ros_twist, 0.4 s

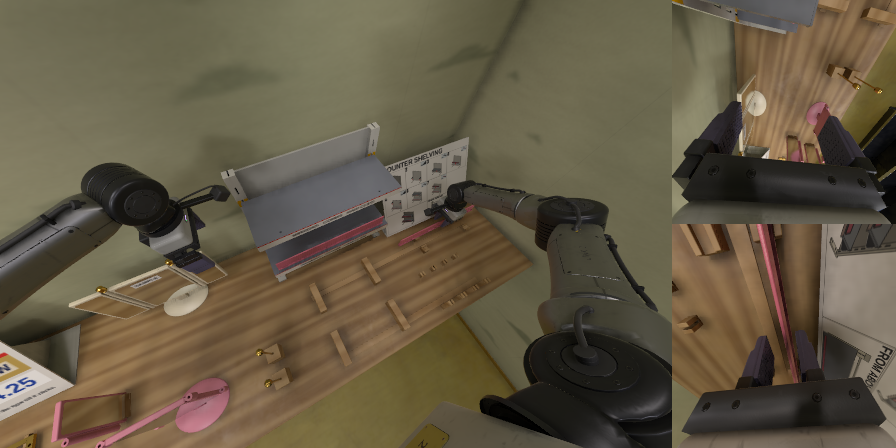R 378 -682 72, 0 1 -100, 99 -13 0, 30. L 556 77 419, 0 -6 -100, -99 14 -1, 94. Head -35 58. Camera 217 -39 840, 43 -30 -85, -57 -82 0

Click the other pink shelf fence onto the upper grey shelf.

right_twist: {linear: {x: 0.005, y: -0.003, z: -0.067}, angular: {x: 0.00, y: 0.00, z: 0.00}}
right_gripper: {position: 0.030}
left_twist: {linear: {x: 0.000, y: 0.000, z: 0.000}, angular: {x: 0.00, y: 0.00, z: 0.00}}
left_gripper: {position: 0.094}
head: {pan: 0.00, tilt: 0.00}
